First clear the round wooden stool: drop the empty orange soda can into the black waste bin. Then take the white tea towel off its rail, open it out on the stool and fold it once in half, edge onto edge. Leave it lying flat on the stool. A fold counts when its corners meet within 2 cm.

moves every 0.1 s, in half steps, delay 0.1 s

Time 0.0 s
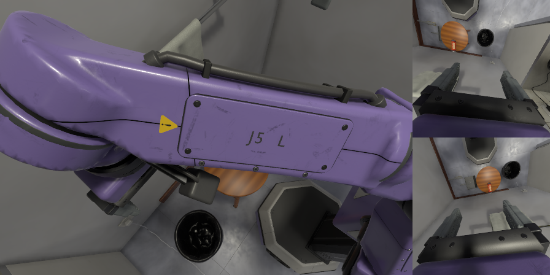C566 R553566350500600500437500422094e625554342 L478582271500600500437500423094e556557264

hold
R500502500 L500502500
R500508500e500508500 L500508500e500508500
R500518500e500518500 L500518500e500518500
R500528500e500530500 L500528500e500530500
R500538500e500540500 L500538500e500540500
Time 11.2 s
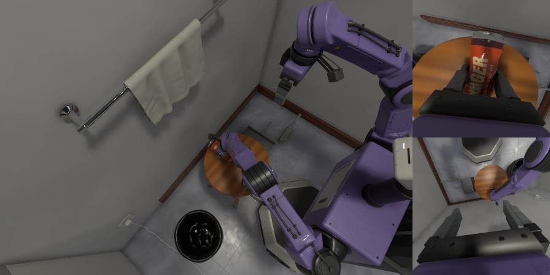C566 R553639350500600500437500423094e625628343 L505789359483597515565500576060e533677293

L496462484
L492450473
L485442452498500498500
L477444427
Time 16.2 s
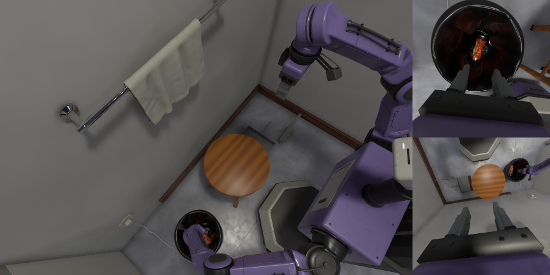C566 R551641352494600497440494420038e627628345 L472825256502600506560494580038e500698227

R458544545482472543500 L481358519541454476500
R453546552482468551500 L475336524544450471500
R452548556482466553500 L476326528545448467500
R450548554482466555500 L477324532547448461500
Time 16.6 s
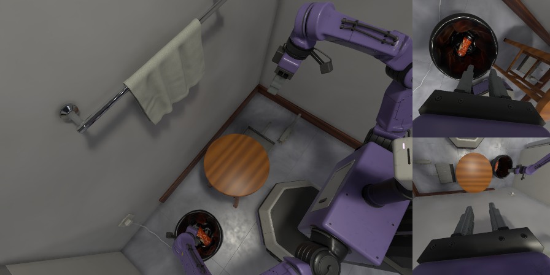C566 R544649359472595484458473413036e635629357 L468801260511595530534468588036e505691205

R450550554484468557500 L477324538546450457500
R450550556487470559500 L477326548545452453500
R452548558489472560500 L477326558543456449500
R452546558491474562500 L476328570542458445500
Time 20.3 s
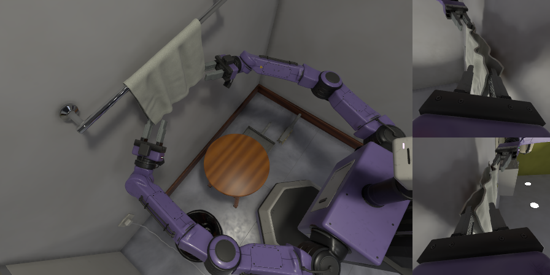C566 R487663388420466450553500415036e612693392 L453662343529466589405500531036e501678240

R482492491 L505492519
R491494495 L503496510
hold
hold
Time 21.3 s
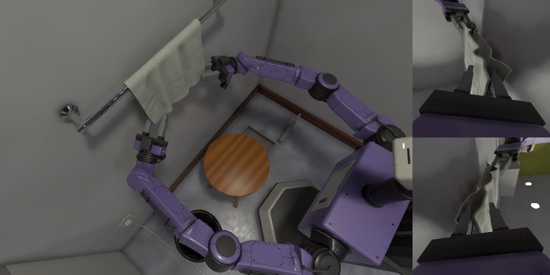C566 R484662386420466450553500415034e608692389 L454660346529466589405500531030e502678243

hold
hold
hold
hold
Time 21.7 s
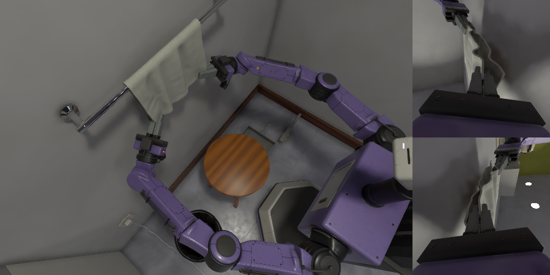C566 R484662386420466450553500415007e608692389 L454660346529466589405500531007e502678243

hold
R509500495498496498500 L510498497497504496500
R519498491495492493500 L519498491495508493500
R538496482490484487500 L537498480490516485500
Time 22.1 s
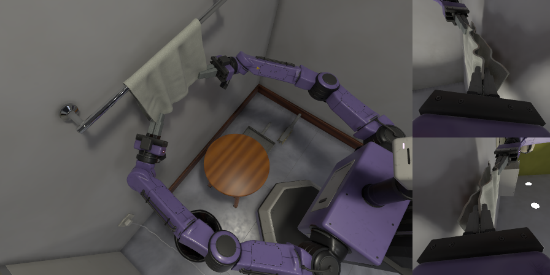C566 R484662386420466450553500415007e608692389 L454660346529466589405500531007e502678242

R554492471485476480500 L554496469485524480500
R577492460478464473500 L575494458479534471500
R594490451473456466500 L591494450474542465500
R609490445470450460500e574482533 L607496443470548460500
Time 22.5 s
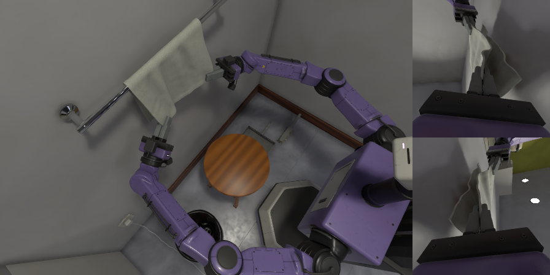C566 R492661382423469444562487423007e615690394 L462660342536469588410514542007e502675235

R617490442469450456500e578482531 L614496438465550459500
R622494439470450452500 L618498435461550459500
R624498437472452450500 L621500433457548460500
R627502434475456445500 L623504433454548463500
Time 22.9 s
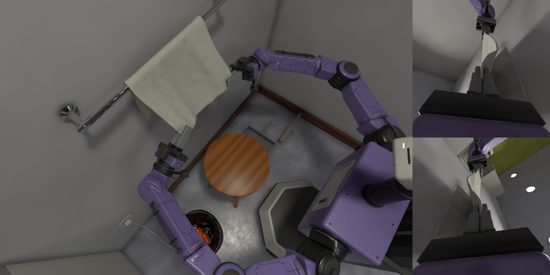C566 R511659372434475429573457447006e629687399 L480659332552475581431543558007e504671222

R629504434479458443500 L625508430450546463500
R631510433481460440500 L629512430448546465500
R631516433483462440500 L631518427446544466500
R633524431482464438500 L633524427447542468500
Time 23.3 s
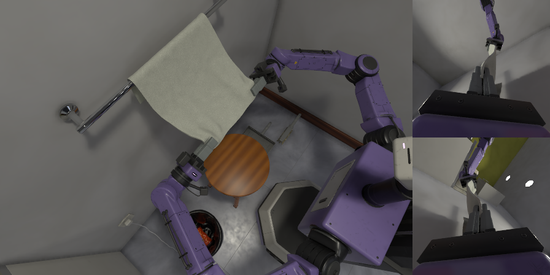C566 R532660361446483418564429472006e645683401 L501660320568483571459572556007e508669210

R635530429484464438500 L633530427445542468500
R633538429486468437500 L631538427445540468500
R629548432488470437500 L627548430445538470500
R618564435491474439500 L615564434447534472500
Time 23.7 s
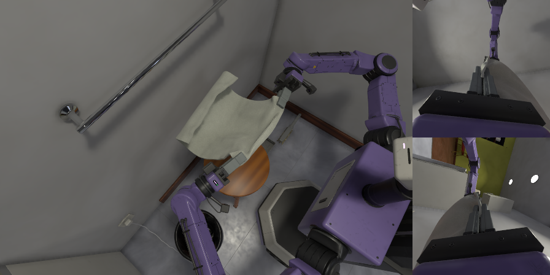C566 R555665349458491410538408491006e661682401 L523665307581490558486592536007e513672199

R604578442493476442500 L602578438450528475500
R584596453498482446500 L581596449452520479500
R563608464503486451500 L561608460457512482500
R532614483506492459500 L529614479462502488500
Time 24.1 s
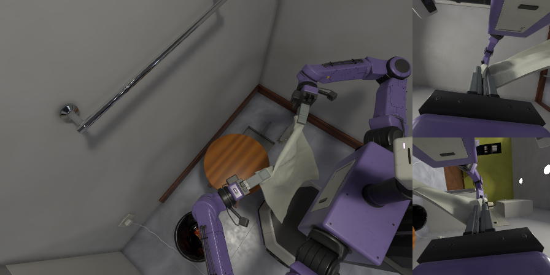C566 R573677338468499405505400500006e673685398 L541677297588492547504600508007e516681190

R502612502507500465500 L500612500467494493500
R468604527506508473500e483516509 L465604526471486498500
R441594548505516479500 L436596546476480502500
R415586566504524485500 L413590564481474505500
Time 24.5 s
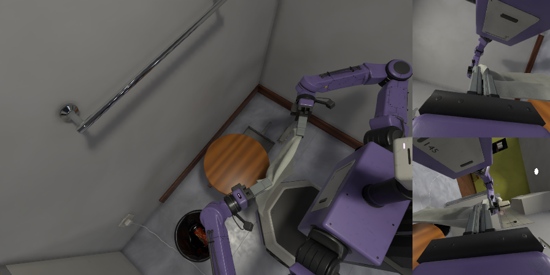C566 R575696337470508405483401497006e675688398 L543696295587497549510599489007e517687188

R400584576504528489500 L398586574483468509500
R393588581505532491500 L393588579485466508500
R393592581503534493500 L391594579485464508500
R395602581503536495500 L393602579487462508500
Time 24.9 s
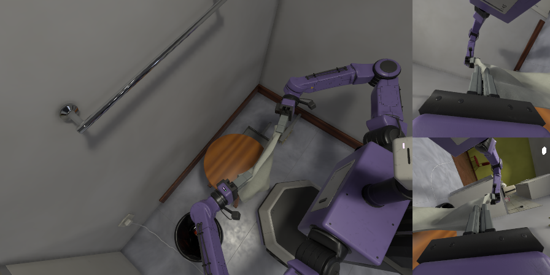C566 R560710348458512410476403499006e666690401 L528710307578505563510598480007e511679198

R399608578503538495500 L396610577487460508500
R400616576505540495500 L398616574489458506500
R402620576505542493500 L400620574489458506500
R402622576505542493500 L400622572489458506500
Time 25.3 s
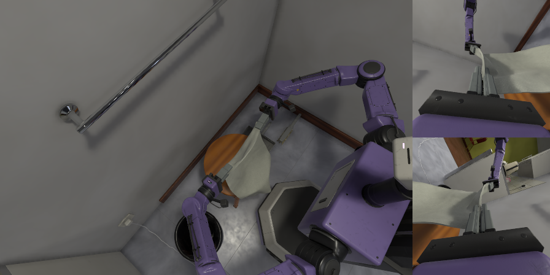C566 R543728362441514420473404503006e655693402 L511728321563512577511596476007e505680211

R402622576505540493500 L400624572489460506500
R402622574507540491500 L400624572486460504500
R402622574506538489500e424566481 L400624572486462504500
R404622573508538487500e421566476 L402622572486462504500
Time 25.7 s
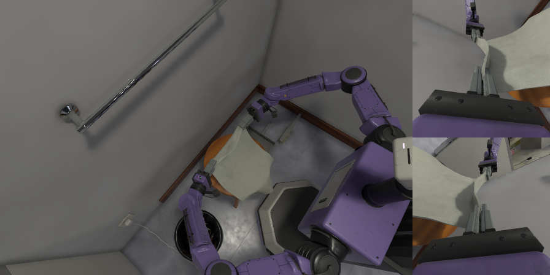C566 R527748374426519436470405507006e643702402 L494748333544519588514595473007e500688224

R406620573508538487500e418566468 L403620569486462504500
R412614570508538489500 L409614567486464504500
R417606565506536489500 L414606562486466504500
R426596558506534489500 L424596556488468504500
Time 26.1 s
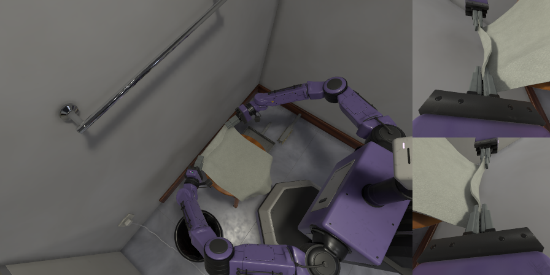C566 R511769387416527453465407510006e629713397 L478768345525526593519593469007e499700240

R433584553505532491500 L433586549488470502500
R446568543505528493500 L445570539492476501500
R456554533503524493500 L454554531494480501500
R469538525501518496500 L469538523496486501500
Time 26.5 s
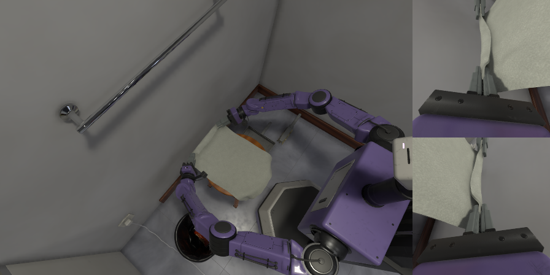C566 R499784396411532469462409514007e616722388 L467784354510533594523591466007e503712253

R478526515502512498500 L480526515496490501500
R489514510 L489514510
L495506505
hold
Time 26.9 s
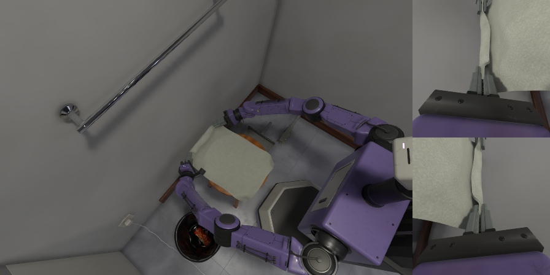C566 R495789399409534476461409517007e610726383 L463789357504535594525591466007e507718258

hold
hold
hold
hold
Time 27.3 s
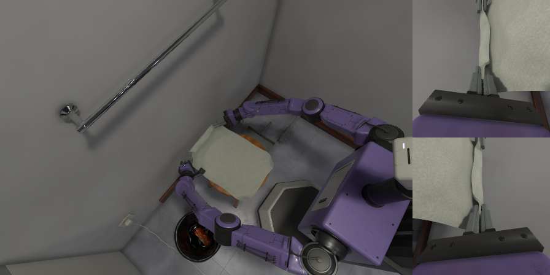C566 R495789399409534477461409517007e610726382 L462789357503535594525590466007e507718259

hold
hold
hold
R500500500
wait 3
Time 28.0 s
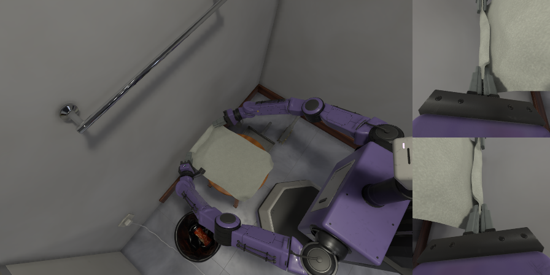C566 R495789399409534477461409517007e610726382 L462789357503535594525590466007e507718259

R500490500 L500490500
R500478500 L500478500500502500500
R500456500 L500456500500504500500
R500436500500500498500 L500434498500506500500
R500410500 L500408500500508500500
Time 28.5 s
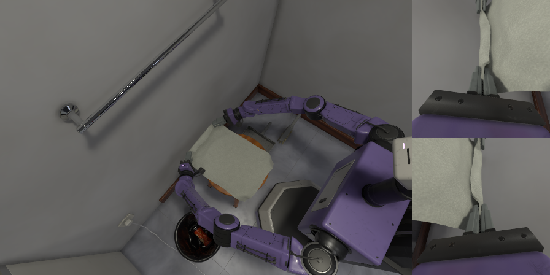C566 R495786399409534477462409517007e612724385 L462786357504535594525591465007e506716257

R502390500 L500388500500508500500
R502380500 L500380500498510500500
R502384500 L502384500498510500500
R504402497 L504402497500510500500
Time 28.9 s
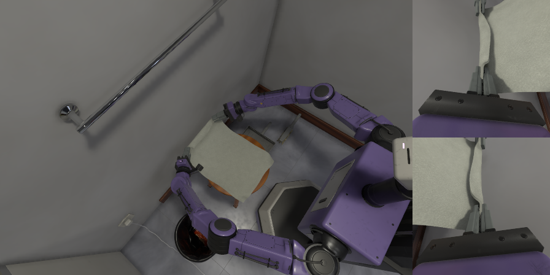C566 R495769399409535477461409517007e617711393 L462769357508535593523591464007e502702252

R509422493502498500500 L509422493500510502500
R524446482504494501500 L524446482501510504500
R540464470507490503500 L540464470501512508500e496454460
R564478454511486504500 L563478452503516510500
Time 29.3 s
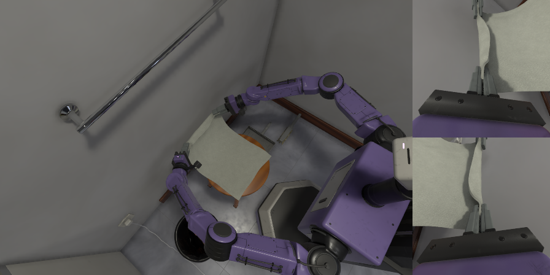C566 R497754398409535476461409515007e624699398 L465754356513535593519591463007e500689246

R582486439513480506500 L583486437504520514500
R598496426515476508500 L600496424505522517500
R607504419517474507500 L609504419505524517500
R613522416517474505500 L613520418503522518500
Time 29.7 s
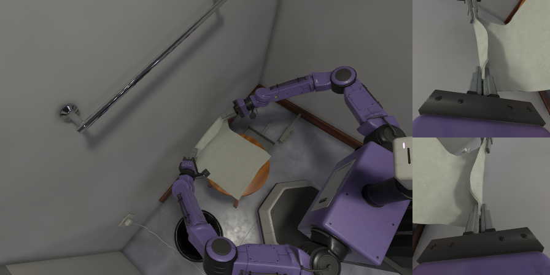C566 R509752389411535471462407505007e634698401 L476752346518535592509593463007e500684236

R611536416517474504500 L611536418500520516500
R607554421514474502500 L605554419500516514500
R602566424512474500500 L600566424498514512500
R594574429510478498500 L594576427498512510500
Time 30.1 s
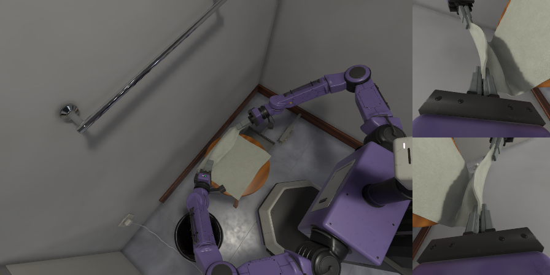C566 R530758373416536461465407489007e652701402 L496758330526536590495593464007e502686217

R589576434510480497500 L587576434495508509500
R580572443508484497500 L578572440493506507500
R571568451507488495500 L568566445493504505500
R558558459505492495500 L556556455492502503500
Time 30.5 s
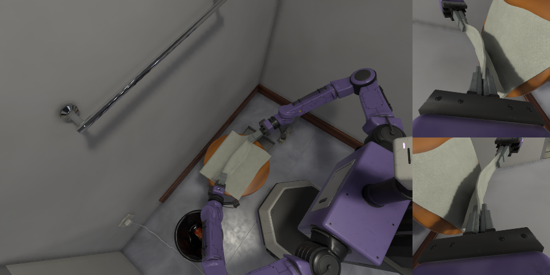C566 R543769363420539454466408481007e658704402 L509769320527539588489592462007e503691211

R547548466505494493500 L545548463492502503500
R535534476 L533534475
R522522485 L522524483496500501500
R511512492
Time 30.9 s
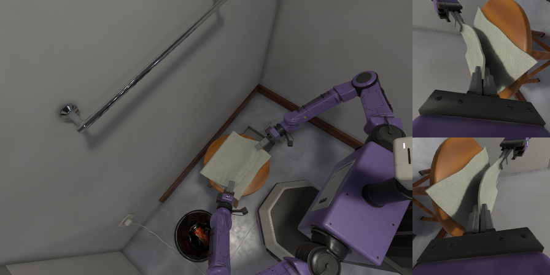C566 R551778357423543452464410477007e661707401 L517778313528543586487590459007e505695206

hold
L502500500
hold
hold
R502500500
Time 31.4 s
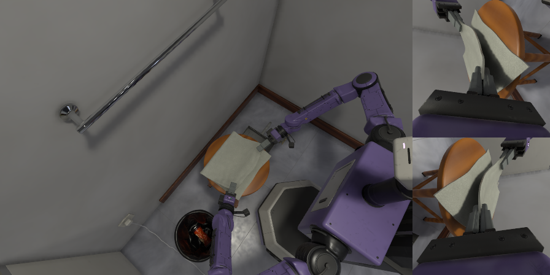C566 R553779356424543452463410477007e662708400 L519779312527544586487590458007e505696205

hold
hold
R500500500
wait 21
R504502497 L501504496
R509506493498502502500 L507508491504502499500
R518514483497502505500 L512514484508502499500
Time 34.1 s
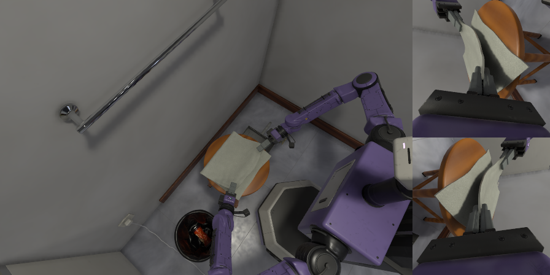C566 R553779356424543452463410477007e662708400 L519780312527544586487590458007e505696205

R525520478495502509500 L517518479510504497500
R530522473494504511500 L520522475512504496500
R531522475494504511500 L520522473512504496500
R527518480493504509500 L519520477510502497500
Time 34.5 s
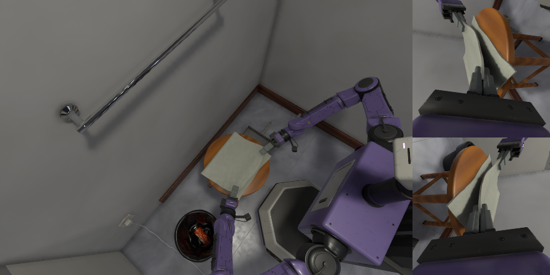C566 R557783352421538452467408480007e667714398 L522783308530538587488592464007e506699204

R520514487 L514514484508502499500
R511508492
L503502495
hold
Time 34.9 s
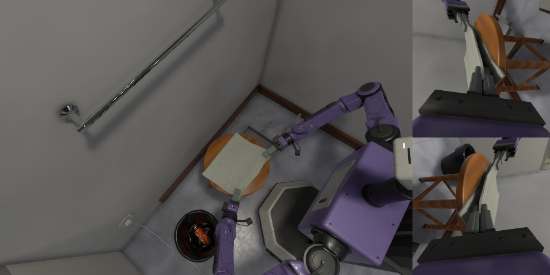C566 R560785349419534452470406483006e671719395 L524785306531534589488594468007e507702202

hold
hold
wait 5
R500500500500500500510 L500500500500500500510
R500500500500500500507 L500500500500500500507
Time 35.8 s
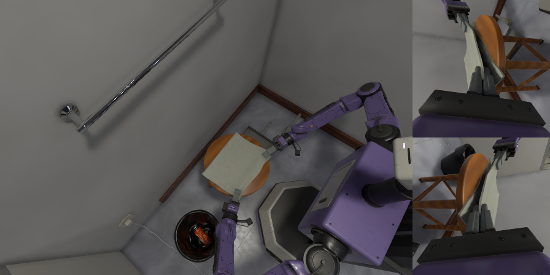C566 R560785349419535452470406483007e671719395 L524785306531534589488594468007e507702202

hold
hold
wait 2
R507500507 L495500493
R515498516 L487500484
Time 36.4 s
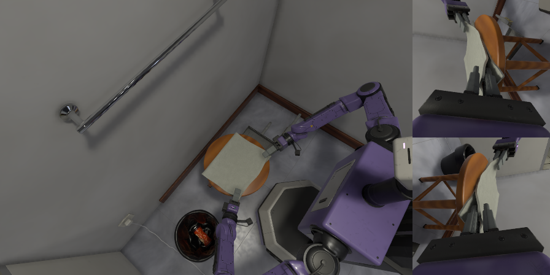C566 R560785349419535452470406483014e671719395 L524785306531534589488594468014e507702202

R527496532 L473498468
R535492545 L463492455
R542478552 L458476448
R543458554 L457456446
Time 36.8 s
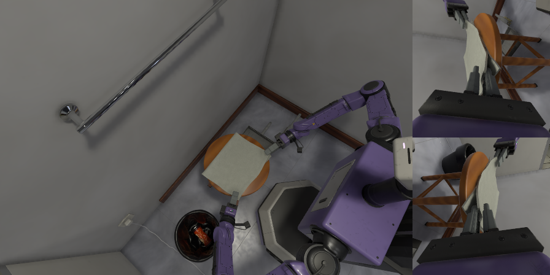C566 R564784354419535452470406483014e674715395 L520785301531534589488594468014e508701199

R540434549 L460434451
R533418544 L467418458
R527422532 L475420469
R520436523 L483434478
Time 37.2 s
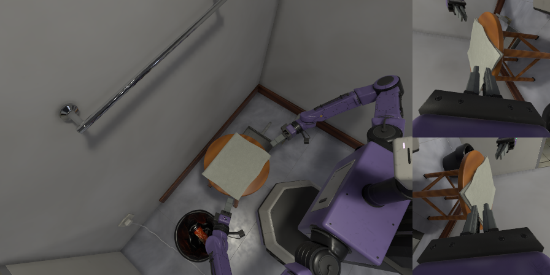C566 R571775362419535453470406483014e683706394 L513775292531534589488594468014e517697187

R512460514 L490460485
R505480507
L497492496
hold
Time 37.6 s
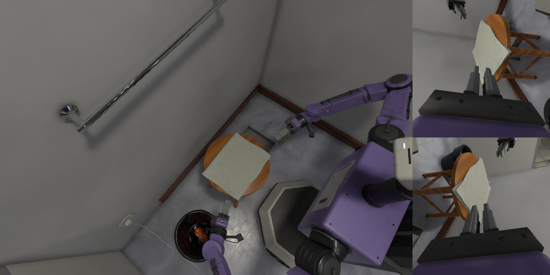C566 R574767365419535453470406483014e688701391 L511767289531534589488594468014e527704178

hold
hold
R500490502500500500540 L500490500500500500540
R503478504500500500540 L498478498500500500540
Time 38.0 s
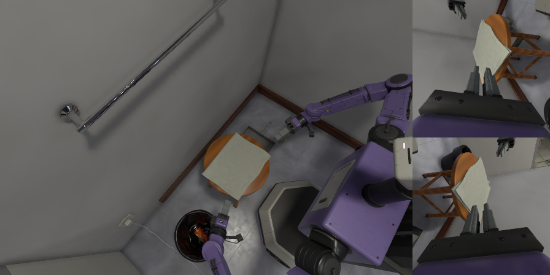C566 R574766366419535452470406483014e688701391 L511766289531534589488594468014e528704177

R505454505500500502540 L497456496500500500540
R505436505500500502540 L495438493500500500540
R505424507500500500540 L493426491
R505424507 L493424491
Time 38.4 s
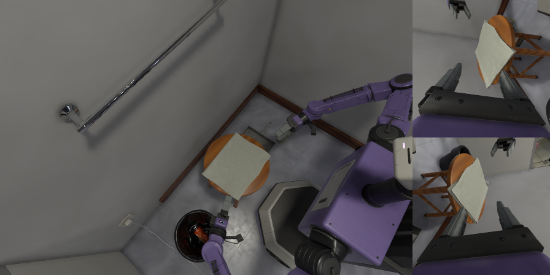C566 R575760366419534453471406483083e692699389 L510760289531534589488594468094e532705175

R505438505 L495438493
R505456505 L497454496
R502474502 L500474498
hold
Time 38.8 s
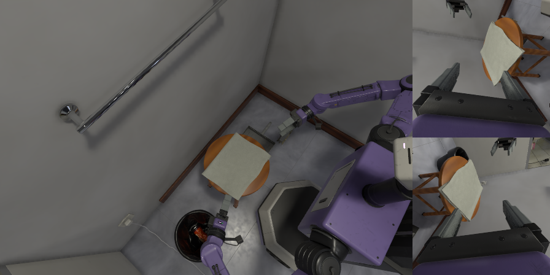C566 R575749367419535453470406483094e696696386 L509749287531535589488594468094e537706172

R500496500
hold
hold
hold
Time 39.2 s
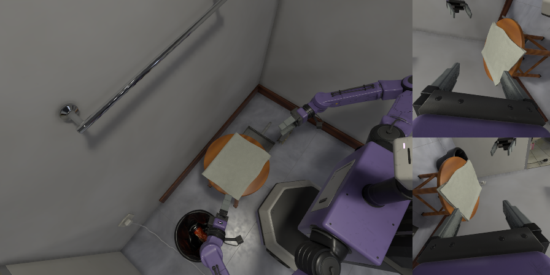C566 R576748368419535452470406483094e697696385 L509748287531534589488594468094e537706171

hold
hold
hold
hold
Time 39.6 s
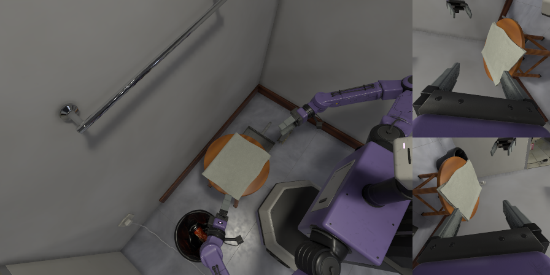C566 R576748368419534452470406483094e697696385 L509748287531534589488594468094e537706171

hold
hold
hold
hold
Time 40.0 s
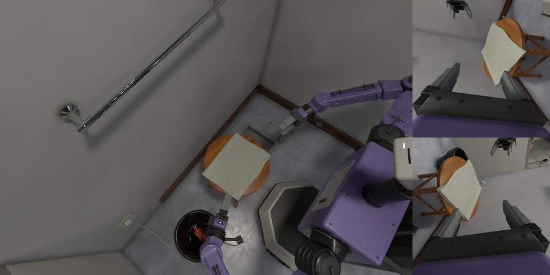C566 R576748368419534452470406483094e697696385 L509748287531534589488594468094e537706171

done
